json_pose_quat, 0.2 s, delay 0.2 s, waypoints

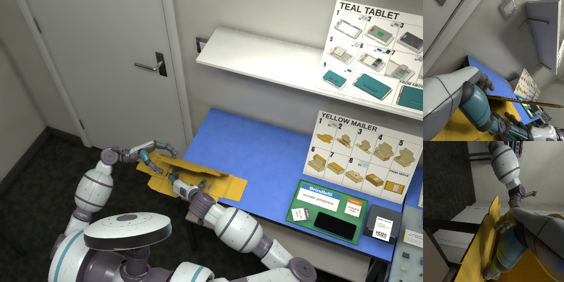R 670 59 817, 83 8 -55, -4 100 7, 103, tips 16 -3 153, 27 121 155, 6 120 155. L 698 173 874, -22 -95 -20, -97 23 0, 81, tips 21 -5 153, 29 -110 154, 5 -103 154. Base. Camera -277 -493 2487, 56 25 -79, 34 -94 -6
{"right": {"position": [0.670, 0.059, 0.817], "rotation": [0.473, -0.002, 0.880, 0.042], "gripper": 0.103, "thumb": [0.016, -0.003, 0.153], "index": [0.027, 0.121, 0.155], "middle": [0.006, 0.120, 0.155]}, "left": {"position": [0.698, 0.173, 0.874], "rotation": [0.493, 0.482, -0.608, 0.394], "gripper": 0.081, "thumb": [0.021, -0.005, 0.153], "index": [0.029, -0.110, 0.154], "middle": [0.005, -0.103, 0.154]}, "base": [0.000, 0.000, 0.000]}

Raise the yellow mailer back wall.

{"right": {"position": [0.673, 0.058, 0.810], "rotation": [0.469, -0.001, 0.882, 0.036], "gripper": 0.104, "thumb": [0.021, -0.004, 0.153], "index": [0.030, 0.120, 0.155]}, "left": {"position": [0.716, 0.172, 0.876], "rotation": [0.500, 0.480, -0.602, 0.398], "gripper": 0.084, "index": [0.030, -0.111, 0.155], "middle": [0.006, -0.109, 0.154]}}
